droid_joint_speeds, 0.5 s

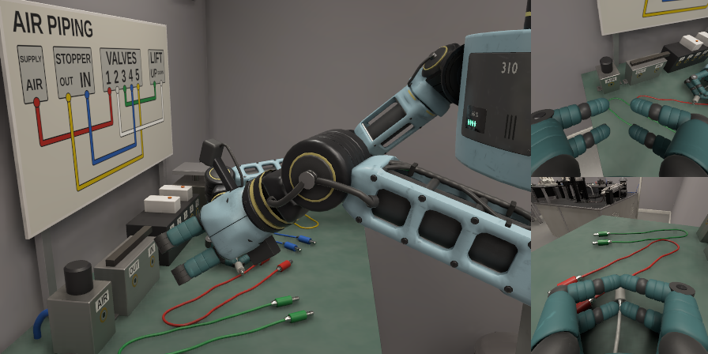R joints 39 23 -32 57 103 -86 -3, 519 -89 18, -14 90 -41, 99 15 0, 0, tips 19 -4 110, 19 7 111, -19 8 109, -19 -8 109. L joints 37 50 -35 106 64 -51 88, 599 171 152, 65 -50 -58, -61 -79 1, 22, tips 19 19 109, 19 -19 109, -19 -19 109, -19 19 109. Torso joints 706. Base. Camera 561 695 380, -11 -96 -25, -99 11 0

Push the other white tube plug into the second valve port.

[-0.01, 0.01, 0.01, 0.04, 0.00, 0.00, 0.03, 0.88, 0.000, -0.029, 0.002, 0.000, 0.030, 0.006, 0.000, 0.025, 0.005, 0.000, -0.025, 0.006, 0.00, 0.00, 0.00, 0.01, 0.00, 0.00, 0.00, 0.80, 0.000, 0.000, 0.000, 0.000, 0.000, 0.000, 0.000, 0.000, 0.000, 0.000, 0.000, 0.000, 0.000, 0.000, 0.000, 0.000]
